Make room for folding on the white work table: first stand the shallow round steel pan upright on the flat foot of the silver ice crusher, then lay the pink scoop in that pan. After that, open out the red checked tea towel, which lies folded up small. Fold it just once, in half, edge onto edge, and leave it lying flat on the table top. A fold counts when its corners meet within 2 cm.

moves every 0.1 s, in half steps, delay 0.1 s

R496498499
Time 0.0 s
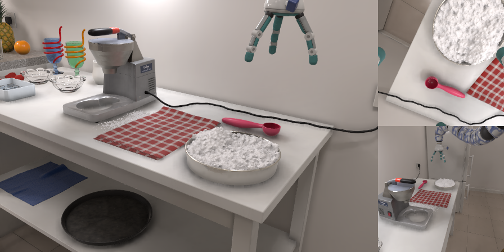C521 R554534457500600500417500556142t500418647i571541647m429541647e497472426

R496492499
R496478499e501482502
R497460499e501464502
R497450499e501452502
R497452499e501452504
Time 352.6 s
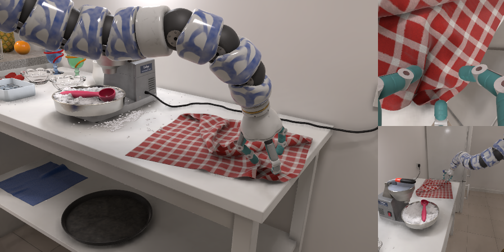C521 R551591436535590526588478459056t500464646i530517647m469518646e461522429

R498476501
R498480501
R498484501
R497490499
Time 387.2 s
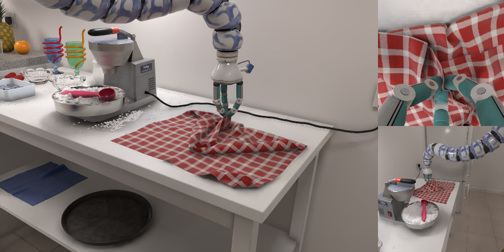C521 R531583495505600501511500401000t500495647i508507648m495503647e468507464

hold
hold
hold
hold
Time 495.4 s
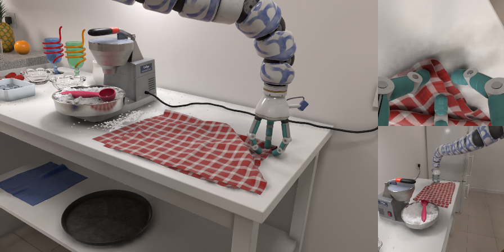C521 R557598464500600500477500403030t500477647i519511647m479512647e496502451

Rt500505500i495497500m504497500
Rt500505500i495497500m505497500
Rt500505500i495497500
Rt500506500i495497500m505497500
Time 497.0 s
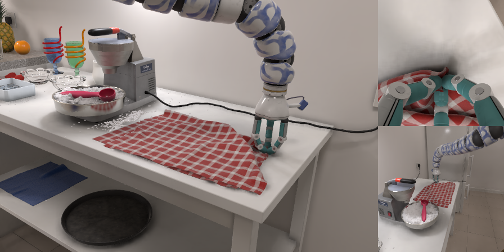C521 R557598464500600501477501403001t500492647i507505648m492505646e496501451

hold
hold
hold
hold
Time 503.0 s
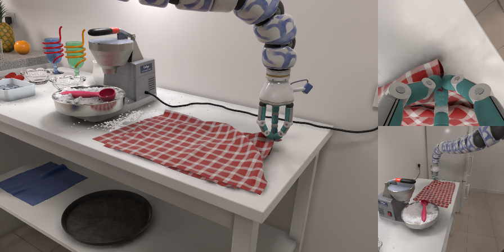C521 R562588468508600504477506403001t500493647i507505648m492505646e494497451

R541494532507500483500
R539506533507500483500
R540516529507500483500
R536522524507500483500
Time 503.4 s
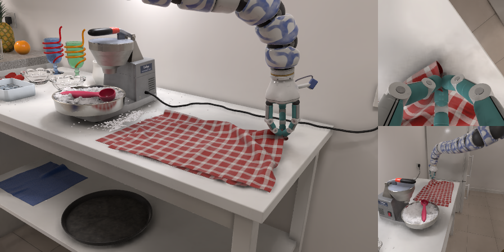C521 R570588473517598507478511403001t500493647i507505648m492505646e496498453

R529524522507500485500
R519516512
hold
hold
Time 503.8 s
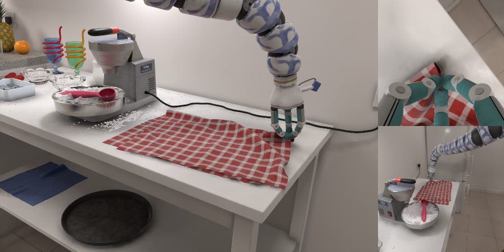C521 R574592477523597510478515404001t500493647i507505648m492505646e497500454

hold
hold
R497498499499500498500
hold
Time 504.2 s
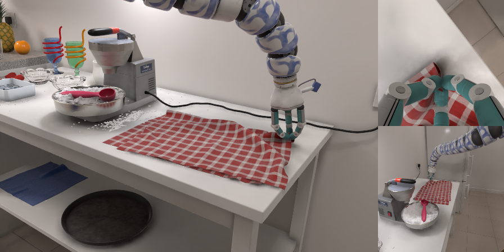C521 R574592477524597510479516404001t500493647i507505648m492505646e496500454

hold
hold
hold
hold
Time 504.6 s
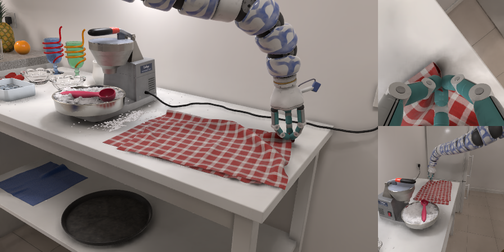C521 R574592477524597510479515404001t500493647i507505648m492505646e496500454

hold
hold
hold
hold
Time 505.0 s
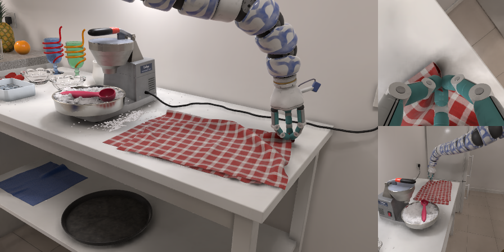C521 R574592477524597510479515404001t500493647i507505648m492505646e496500454

hold
hold
hold
hold
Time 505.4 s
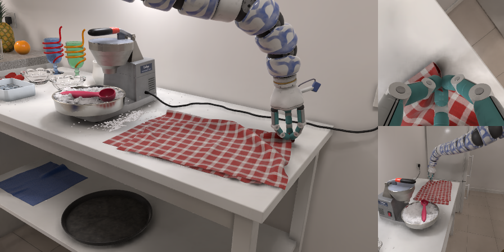C521 R574592477524597510479515404001t500493647i507505648m492505646e496500454

hold
hold
hold
hold
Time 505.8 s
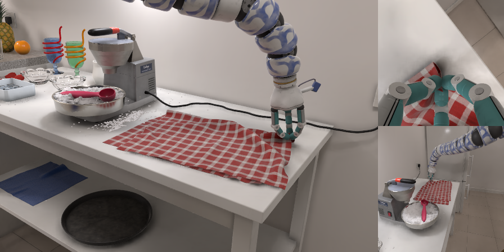C521 R574592477524597510479515404001t500493647i507505648m492505646e496500454

hold
hold
hold
hold
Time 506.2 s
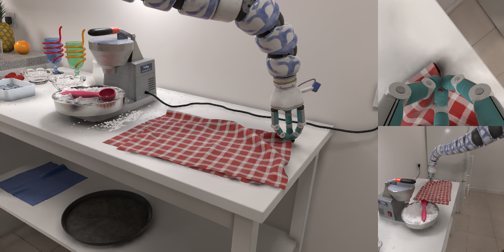C521 R574592477524597510479515404001t500493647i507505648m492505646e496500454

hold
hold
hold
hold
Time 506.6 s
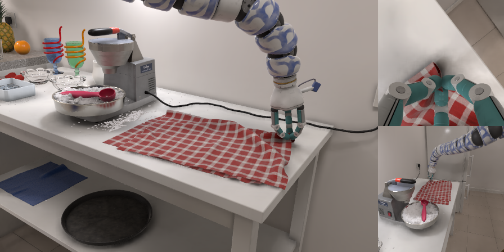C521 R574592477524597510479515404001t500493647i507505648m492505646e496500454

hold
hold
hold
hold
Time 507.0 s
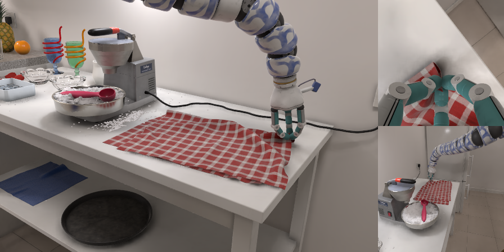C521 R574592477524597510479515404001t500493647i507505648m492505646e496500454

hold
hold
hold
hold
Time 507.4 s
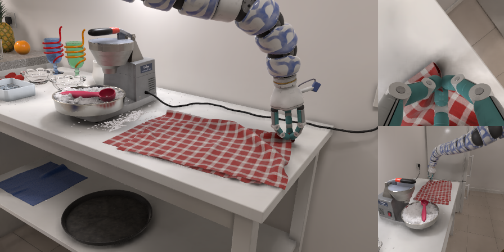C521 R574592477524597510479515404001t500493647i507505648m492505646e496500454

hold
hold
hold
hold
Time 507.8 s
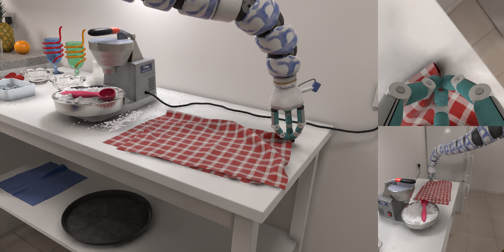C521 R574592477524597510479515404001t500493647i507505648m492505646e496500454

hold
hold
R491476499e496500495
R485454499501500502500e488490489
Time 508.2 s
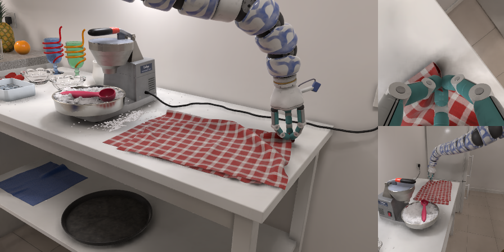C521 R574591476524597510479515404001t500493647i507505648m492505646e496500454

R475424500
R470404500
R467396503
R466400501e471454489
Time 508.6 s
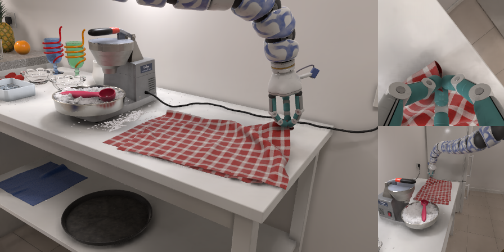C521 R570578476524597511479516404001t500493647i507505648m492505646e490495452

R471414502500500500500e478472472
R480428503e491494450
R480442503502500499500e504510433
R480450503e509510435
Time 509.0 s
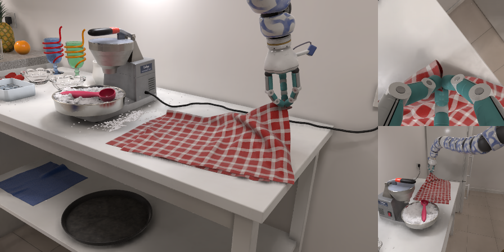C521 R567564477525596511479516404001t500493647i507505648m492506646e487493445

R477450502502500499500e509504440
R477450502e510500448
R483462500502500499500
hold
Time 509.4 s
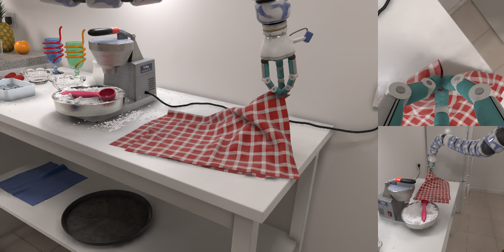C521 R564558477525596511479516404001t500493647i507505648m492506646e488493436

hold
R496494501
R496496501
hold
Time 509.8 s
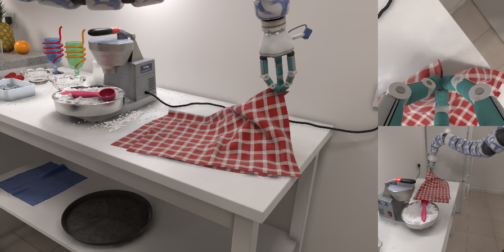C521 R564557477525596511479517404001t500493647i507505648m492506646e489493435

hold
R497496499
hold
hold
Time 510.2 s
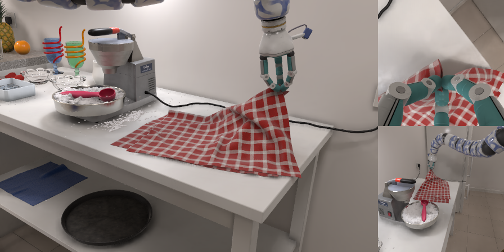C521 R564557477525596511479517404001t500493647i507505648m492506646e489493435

hold
hold
hold
hold
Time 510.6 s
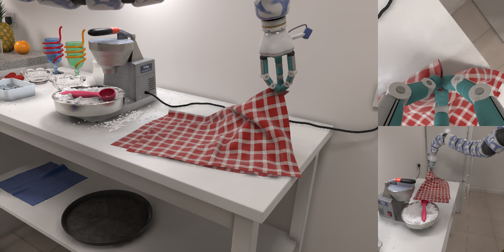C521 R564557477525596511479517404001t500493647i507505648m492506646e489493435

hold
hold
hold
hold
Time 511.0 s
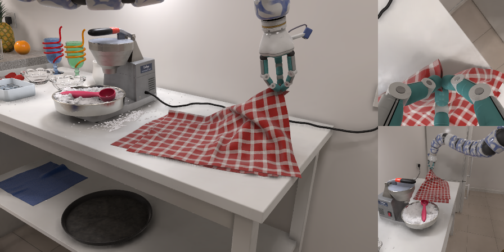C521 R564557477525596511479517404001t500493647i507505648m492506646e489493435

hold
hold
hold
hold
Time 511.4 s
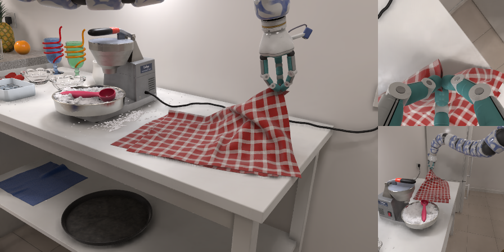C521 R564557477525596511479517404001t500493647i507505648m492506646e489493435

hold
hold
hold
hold
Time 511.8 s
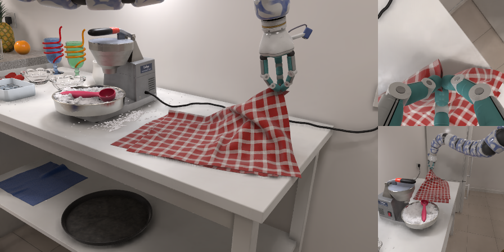C521 R564557477525596511479517404001t500493647i507505648m492506646e489493435

hold
hold
hold
hold
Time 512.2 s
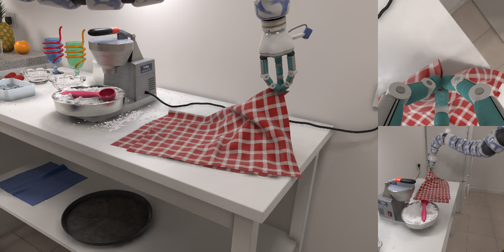C521 R564557477525596511479517404001t500493647i507505648m492506646e489493435

hold
hold
hold
hold
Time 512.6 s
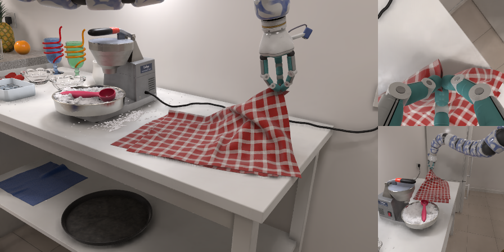C521 R564557477525596511479517404001t500493647i507505648m492506646e489493435

hold
hold
hold
hold
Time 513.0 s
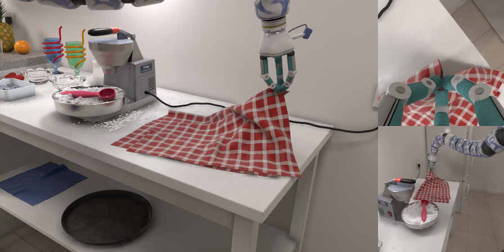C521 R564557477525596511479517404001t500493647i507505648m492506646e489493435

hold
hold
hold
hold
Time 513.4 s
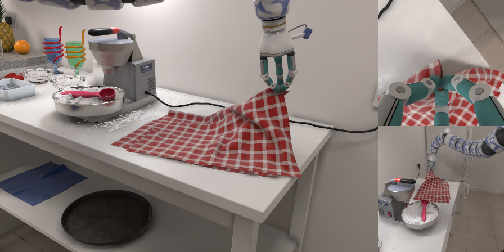C521 R564557477525596511479517404001t500493647i507505648m492506646e489493435

hold
hold
hold
hold
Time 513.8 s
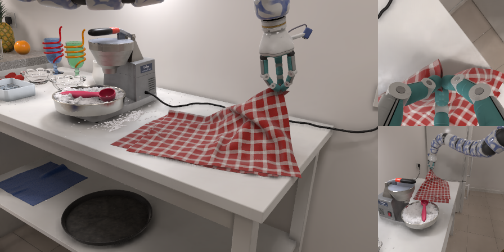C521 R564557477525596511479517404001t500493647i507505648m492506646e489493435

R512510511501498497500e508516512
R527522522502494493500e515528526
R547536537502492489500e519540544
R556542546504490486500
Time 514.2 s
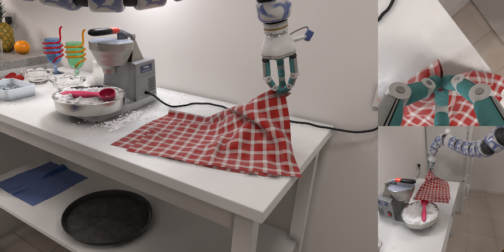C521 R568561480527595513481518403001t500493647i507505648m492506646e490496438

R561548549503488484500
R559554549503488484500
R553560543502488482500
R549562542502488482500
